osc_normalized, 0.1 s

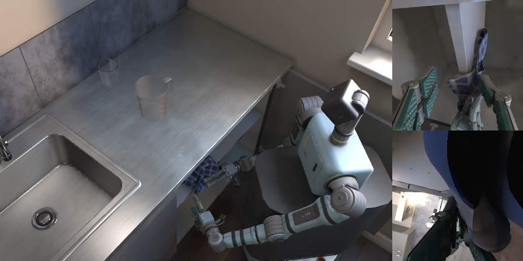R 446 -132 536, 88 47 13, 21 -12 -97, 2. L 510 -40 524, 24 -93 -29, 8 -28 96, 60. Camera 675 782 2090, -11 -61 -78, -99 13 4

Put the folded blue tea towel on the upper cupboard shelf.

[-0.002, -0.001, -0.001, -0.006, 0.003, 0.002, 0.99, 0.000, 0.000, 0.000, 0.000, 0.000, 0.000, -0.01]
